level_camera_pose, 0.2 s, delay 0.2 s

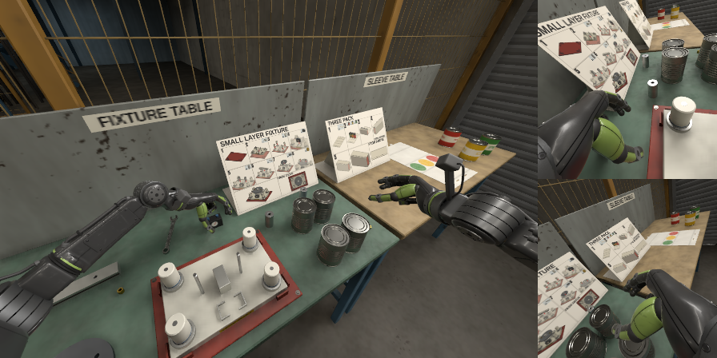R 303 343 409, -60 57 56, 68 -1 74, 60, tips 15 9 124, 24 85 125, 6 84 125, -10 40 66, -21 39 60. L -161 489 432, 40 90 -15, -47 6 -88, 67, tips 15 -6 125, 23 -87 126, 6 -88 125, -10 -40 66, -21 -39 59. Base. Camera 583, 0 60 80, 100 0 0
R576586352440557556568499574060t500500500i500500500m500500500r500500500l500500500 L460622358540590485453506412067t500500500i500500500m500500500r500500500l500500500 B500500500

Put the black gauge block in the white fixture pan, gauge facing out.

R576586352440557556568499574061m500501500 L454623365525596486433507426071t500503500i500498500m500498501
